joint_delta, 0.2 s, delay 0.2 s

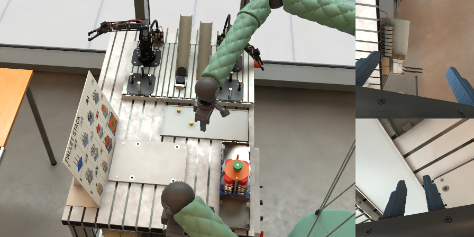R joints 78 37 -98 107 76 -78 83, 710 -82 85, 0 0 -100, 20 98 0, 28. L joints 66 71 -62 110 84 -97 36, 698 482 277, 0 0 -100, 0 100 0, 110. Torso joints 783. Base. Camera 566 1105 1601, 13 -61 -78, -98 -20 0

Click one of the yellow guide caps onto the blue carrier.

R491525481419507547254500 L500501500500500501499500 B500500500
